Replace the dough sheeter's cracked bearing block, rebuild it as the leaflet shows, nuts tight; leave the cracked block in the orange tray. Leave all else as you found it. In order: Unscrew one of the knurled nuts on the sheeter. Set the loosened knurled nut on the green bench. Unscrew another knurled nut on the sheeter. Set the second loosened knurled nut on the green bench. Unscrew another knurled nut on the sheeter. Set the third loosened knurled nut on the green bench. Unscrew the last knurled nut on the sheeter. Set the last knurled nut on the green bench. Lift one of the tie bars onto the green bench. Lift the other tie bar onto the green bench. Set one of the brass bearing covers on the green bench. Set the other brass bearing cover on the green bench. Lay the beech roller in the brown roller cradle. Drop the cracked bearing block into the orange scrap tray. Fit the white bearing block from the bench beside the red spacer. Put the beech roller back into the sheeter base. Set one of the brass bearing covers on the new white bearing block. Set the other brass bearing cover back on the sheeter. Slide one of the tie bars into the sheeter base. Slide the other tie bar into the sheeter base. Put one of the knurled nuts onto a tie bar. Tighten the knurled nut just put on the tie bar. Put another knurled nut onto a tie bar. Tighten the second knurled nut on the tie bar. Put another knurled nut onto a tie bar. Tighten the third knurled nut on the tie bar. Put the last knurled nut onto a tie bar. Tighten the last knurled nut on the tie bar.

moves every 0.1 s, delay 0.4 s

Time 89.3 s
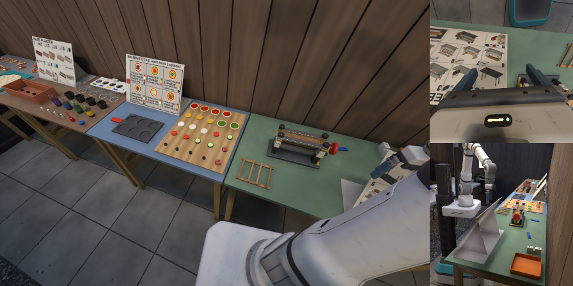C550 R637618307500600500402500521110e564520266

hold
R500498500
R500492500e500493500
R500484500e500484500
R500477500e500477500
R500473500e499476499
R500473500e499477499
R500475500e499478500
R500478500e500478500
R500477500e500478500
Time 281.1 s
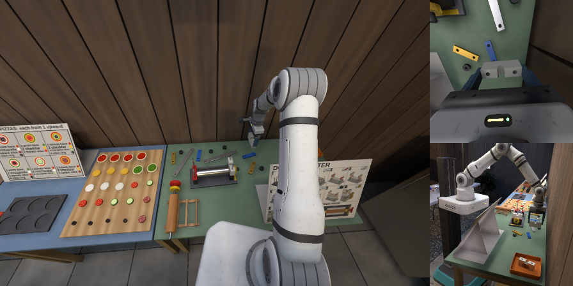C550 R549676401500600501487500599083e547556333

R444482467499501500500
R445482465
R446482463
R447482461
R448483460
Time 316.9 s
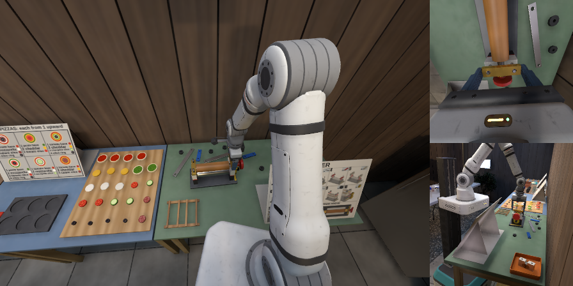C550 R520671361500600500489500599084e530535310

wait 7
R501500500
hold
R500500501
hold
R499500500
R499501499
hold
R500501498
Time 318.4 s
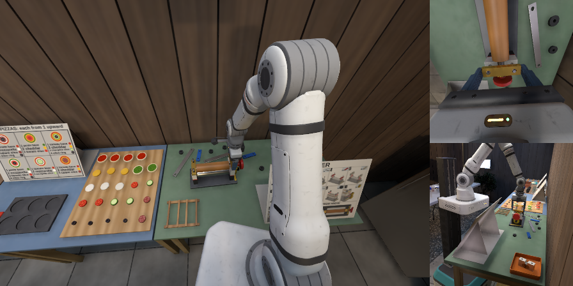C550 R519671361500600500488500599084e530535311

hold
R501500499
hold
hold
hold
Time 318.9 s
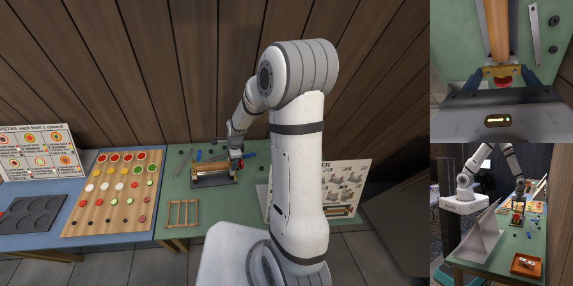C550 R519672360500600500489500599084e529535310

R500501500
R500503500
R500504500
R500505500
R500505500
R500505500
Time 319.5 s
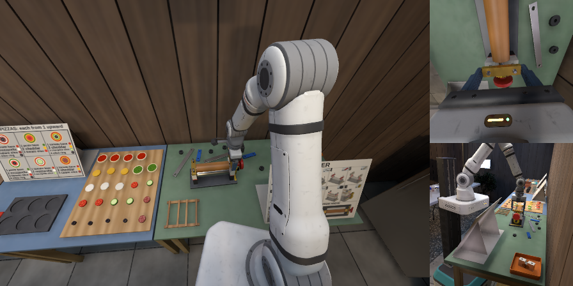C550 R519672361500600500489500599084e530536311

R500504500
R500504500
R500504500
R500505500
hold
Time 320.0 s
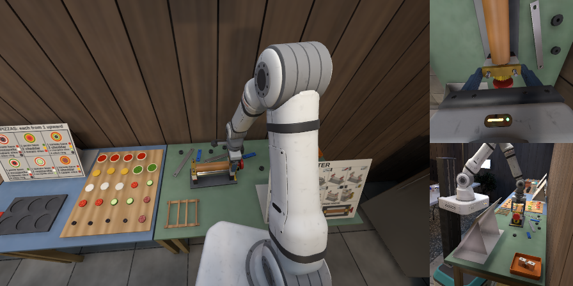C550 R519675361500600500489500599084e529537313

hold
R500502500
hold
hold
hold
R500500500
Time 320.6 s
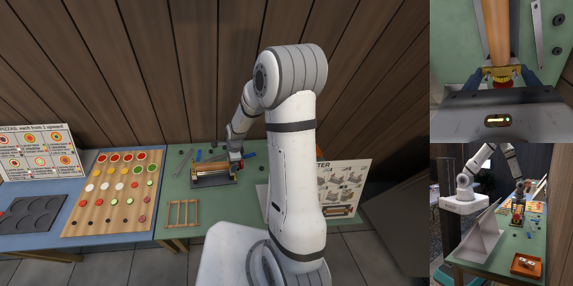C550 R519677361500600500489500599084e529538315

hold
hold
hold
R500499500
hold
hold
hold
R500500500500500500514
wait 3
R500498499
R500493499
R500486500500498500500
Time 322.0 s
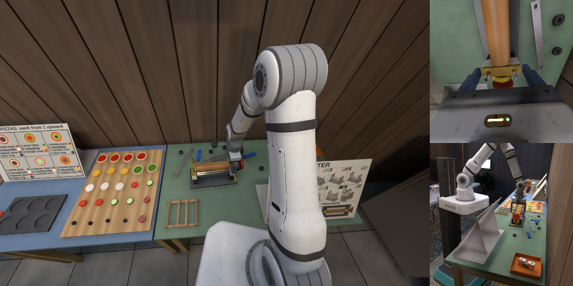C550 R519677361500600500489500599098e529538314

R499478501500494500500
R495473502500489500460
R485473505500484500460
R474480508500480500460
R464493512500480500460
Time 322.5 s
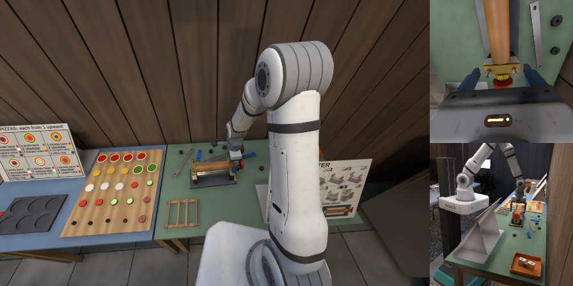C550 R519672361500600500485500599098e529536311

R460505513500482500460
R458513514499483500460
R459514513500484500500
R459515513500485500500
R460514513500485501500
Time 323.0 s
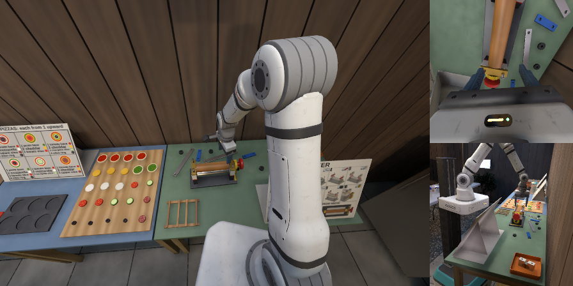C550 R506665365500600500456500590069e524535308

R460515513500484501500
R460515512500484501500
R459515512501485500500
R459514513501485500500
R459514513500485500500
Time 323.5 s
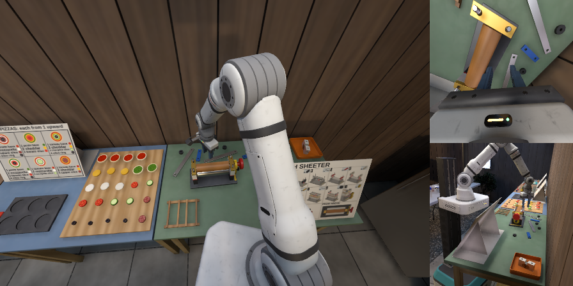C550 R486672372500600500433500574038e512544316

R460516513500485501500
R462520512500486501500
R467526511500487501500
R475533508500490500500
R483536505500493500500
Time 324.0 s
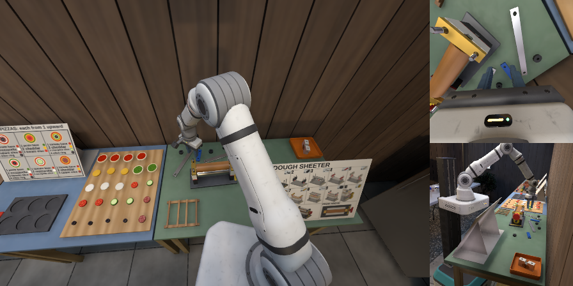C550 R465680379501600500416501554038e500557322

R491530503
R497520501501499501500
R499509500
R500503499
R500500500
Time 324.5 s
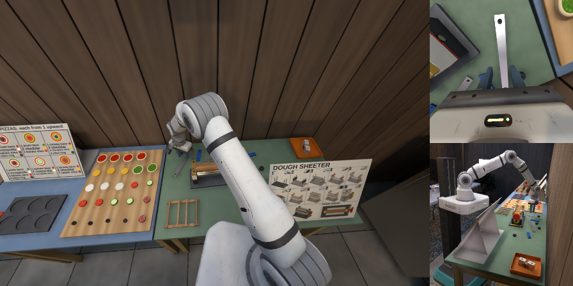C550 R454695382501600499408501540038e491572327

hold
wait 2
R500508501
R500515501500501500500
R500519501
R500515500500500500462
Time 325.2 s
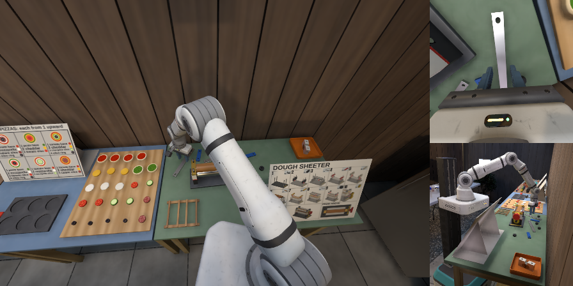C550 R454698382500600500408500540038e491573328

R500509499500500500500
hold
hold
hold
hold
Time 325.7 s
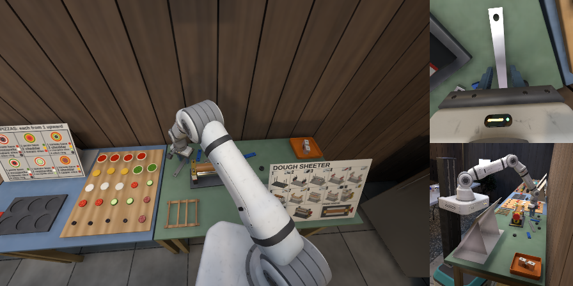C550 R454705383500600500409500541038e489578330

R500498500
R500491500500502500500
R501480500500505500500
R503465499500512500500
R507453497500517500500
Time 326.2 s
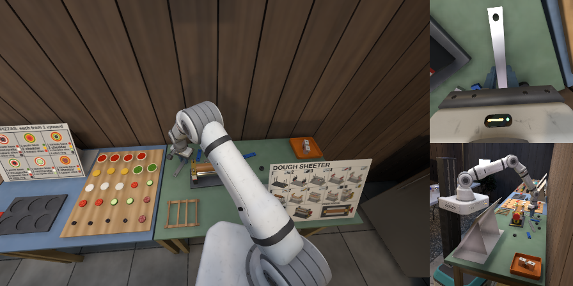C550 R454705383500600500409500541021e489578330

R515445494500522500500
R523444490500525500500
R533448486500527500500
R540454483499527500500
R547463480499526499500
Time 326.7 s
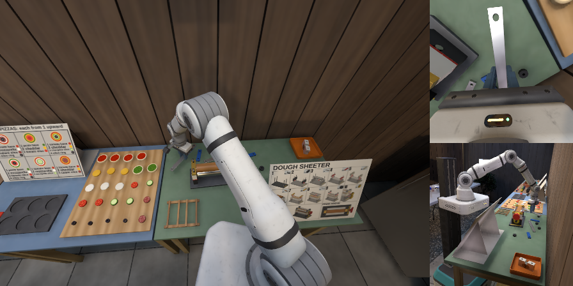C550 R456687381500600500420500560021e494565325

R552470478499525499500
R554477477500523499500
R552482478500521500500
R541494482500519500500
R529506488499517500500
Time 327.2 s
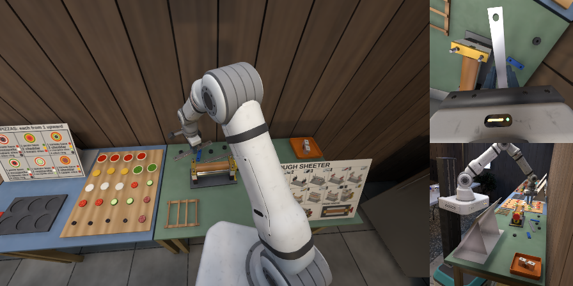C550 R477666373500600500455500589021e509543313

R515513494499513499500
R506513498500508499500
R501508499
R500503499500501500500
hold
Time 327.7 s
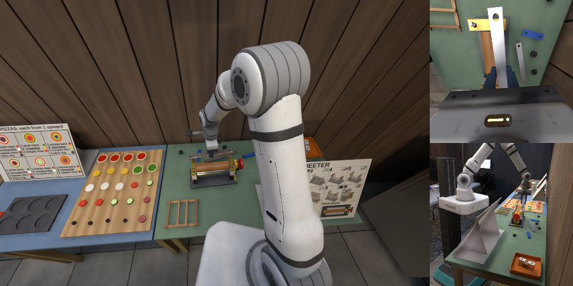C550 R494664365500600500483500599021e518536308

hold
hold
R500500500
R500501500
hold
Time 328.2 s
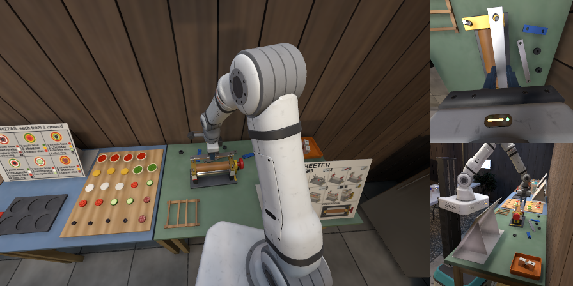C550 R495666365500600500488500599021e518537309

R499502500
R500504500
R500505500
R500505500
R500505500
R500505499
R500505500
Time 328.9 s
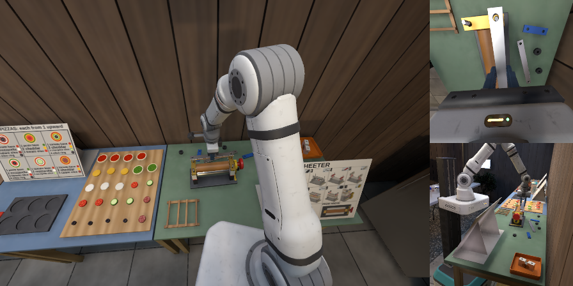C550 R495668365500600500488500599021e518538310

R500505500
R500505500
R500505500
R500504500
R500504500
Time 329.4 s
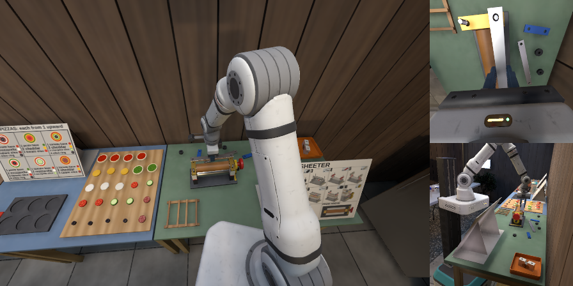C550 R495670365500600500488500599021e517539312

R500505500
R500505499
hold
hold
hold
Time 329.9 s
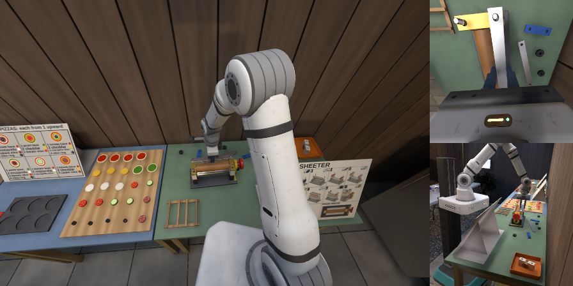C550 R495673365500600500488500599021e516541314

R500501500
hold
hold
R500499500
hold
hold
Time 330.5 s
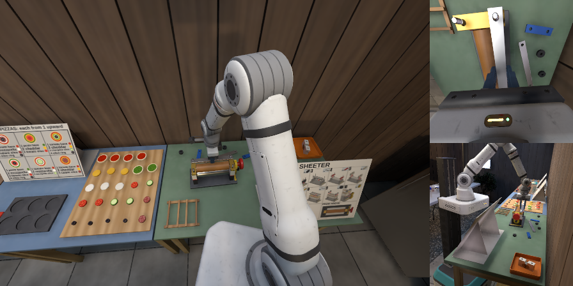C550 R495674365500600500488500599021e516541314

hold
R500500500500500500515
R500500500500500500510
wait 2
R500498500
R501491500
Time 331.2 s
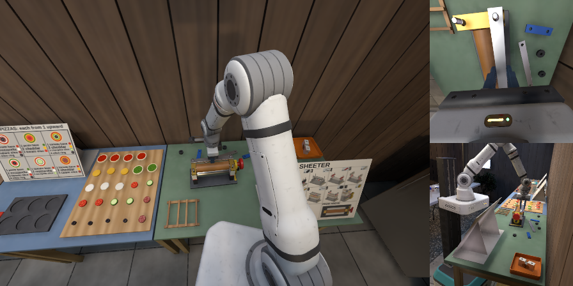C550 R495674365500600500488500599021e516541314

R502483502500499500500
R504476506500497500500
R507478515500496500507
R513489529500495500500
R519505540500494500500
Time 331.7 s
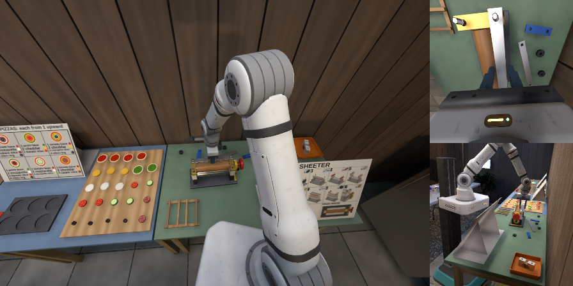C550 R495673365500600500488500599031e517540313

R522521546500492500500
R521533543500492500500
R516545535501491500500
R511553524501492500500
R506554513501493500500
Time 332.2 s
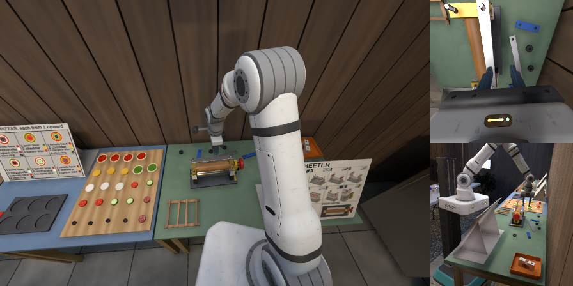C550 R500666375500600500481500598038e521540315

R503547506501494500500
R501533501501496500500
R500519500500498500500
R500507500500499500500
hold
